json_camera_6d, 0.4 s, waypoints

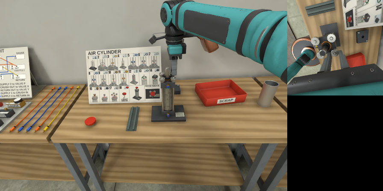R 129 -106 702, 9 83 56, 4 -56 83, 23. Base. Camera 539, -9 -83 -56
{"arm": {"position": [0.129, -0.106, 0.702], "rotation": [-0.995, 0.051, 0.083, 0.040, -0.563, 0.826], "gripper": 0.023}, "base": [0.000, 0.000, 0.000]}

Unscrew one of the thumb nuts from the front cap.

{"arm": {"position": [0.127, -0.108, 0.704], "rotation": [-0.534, 0.510, -0.674, -0.841, -0.240, 0.485], "gripper": 0.017}, "base": [0.000, 0.000, 0.000]}
